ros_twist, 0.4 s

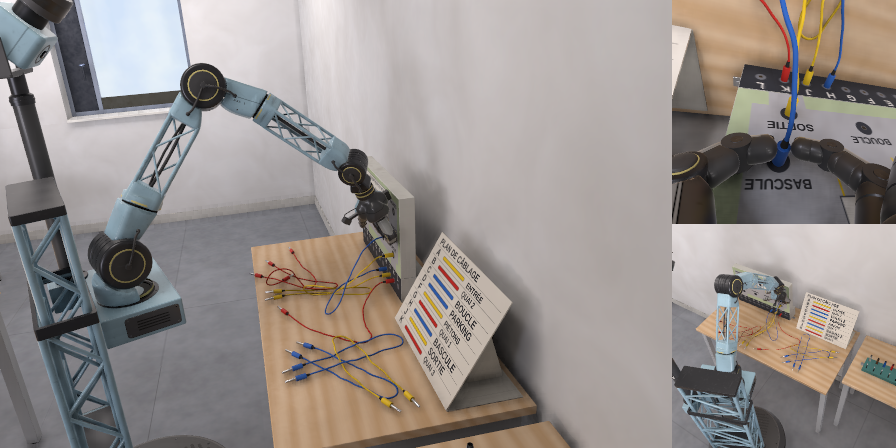R 821 -142 204, 40 2 -92, 18 98 10, 12, tips 0 -19 158, 30 122 159, 0 17 161, -30 124 157. Base. Camera -82 -1439 888, 45 81 -37, 86 -51 -7

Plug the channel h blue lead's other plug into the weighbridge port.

twist: {linear: {x: -0.015, y: 0.005, z: 0.000}, angular: {x: 0.00, y: 0.00, z: 0.00}}
gripper: {position: 0.011}
thumb: {thumb_x: 0.000, thumb_y: 0.000, thumb_z: 0.000}
index: {index_x: 0.000, index_y: -0.003, index_z: 0.001}
middle: {middle_x: 0.000, middle_y: 0.000, middle_z: -0.001}
ring: {ring_x: 0.000, ring_y: 0.000, ring_z: 0.000}
cmd_vel: {linear: {x: 0.000, y: 0.000}, angular: {z: 0.000}}
